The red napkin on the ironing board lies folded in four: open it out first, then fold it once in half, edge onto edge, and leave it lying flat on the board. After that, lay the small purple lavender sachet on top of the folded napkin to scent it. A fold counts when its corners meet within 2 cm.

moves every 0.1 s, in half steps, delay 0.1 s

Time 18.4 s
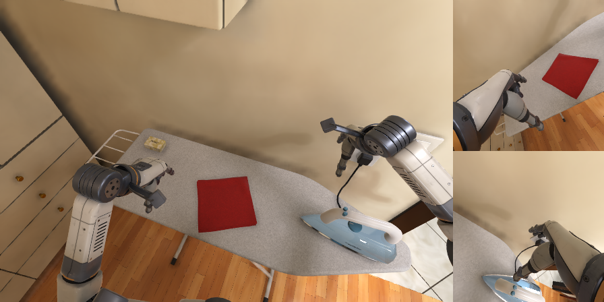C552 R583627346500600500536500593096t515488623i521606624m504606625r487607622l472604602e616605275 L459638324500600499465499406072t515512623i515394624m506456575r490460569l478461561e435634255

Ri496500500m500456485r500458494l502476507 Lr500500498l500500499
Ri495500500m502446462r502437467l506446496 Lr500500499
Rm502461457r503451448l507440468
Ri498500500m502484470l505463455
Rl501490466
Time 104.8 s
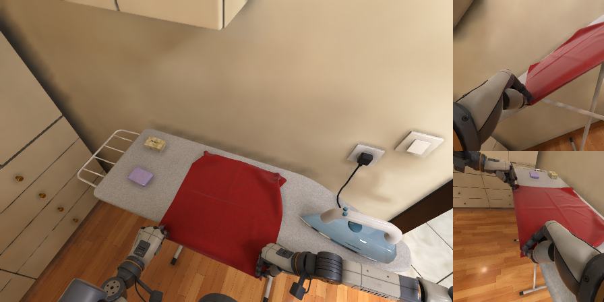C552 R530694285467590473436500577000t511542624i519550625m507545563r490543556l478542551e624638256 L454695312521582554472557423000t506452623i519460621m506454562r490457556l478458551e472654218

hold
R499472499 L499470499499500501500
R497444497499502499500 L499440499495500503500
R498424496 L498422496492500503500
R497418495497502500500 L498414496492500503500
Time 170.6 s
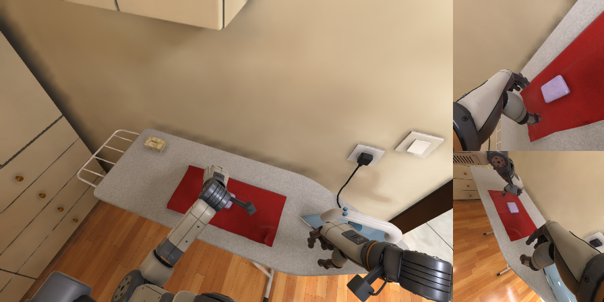C552 R559646287481598493466501594015t515526624i515568626m507543574r490540566l479539559e641612249 L490672342470595510471500404074t515498624i521409626m504408625r487408622l472407608e456641263

L407468484497496495500
L407468484498496496500
L406470485498494496500
L409470485498492496500
L413472486498494496500
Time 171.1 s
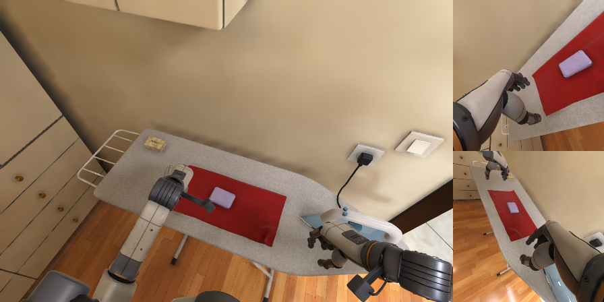C552 R559646287481598493466501594015t515526624i515568626m507543574r490540566l479539559e641612249 L464663337475597507476500403074t515498624i521409626m504408625r487408622l472407608e446632250

L423474487498496496500
L433476488497496497500
L441482490499496499500
L453486493499496499500
L463488494
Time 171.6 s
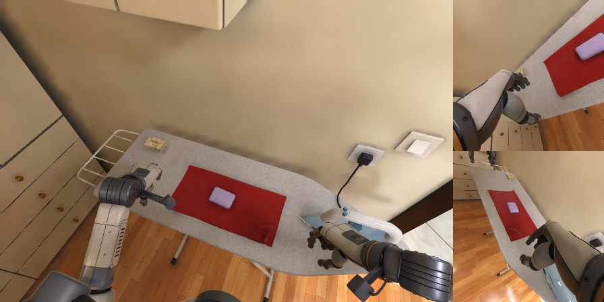C552 R559646287481598493466501594015t515526624i515568626m507543574r490540566l479539559e641612249 L444656333479598505480500402074t515498624i521409626m504408625r487408622l472407608e444630245

L479492497500498500500
hold
hold
hold
hold
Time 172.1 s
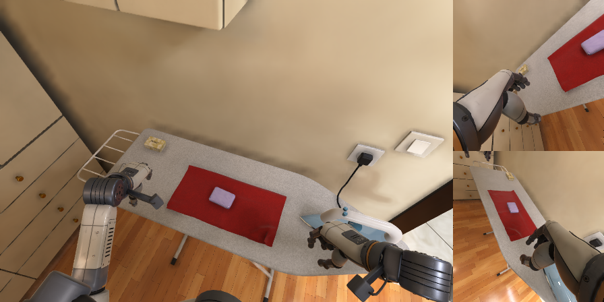C552 R559646287481598493466501594015t515526624i515568626m507543574r490540566l479539559e641612249 L439655332479598504481500402074t515498624i521409626m504408625r487408622l472407608e443629245

hold
hold
hold
hold
hold
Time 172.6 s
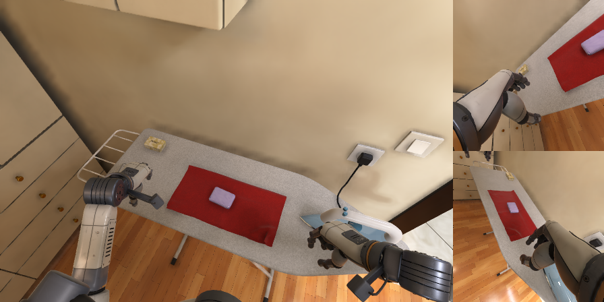C552 R559646287481598493466501594015t515526624i515568626m507543574r490540566l479539559e641612249 L439655332479598504481500402074t515498624i521409626m504408625r487408622l472407608e443629245

done
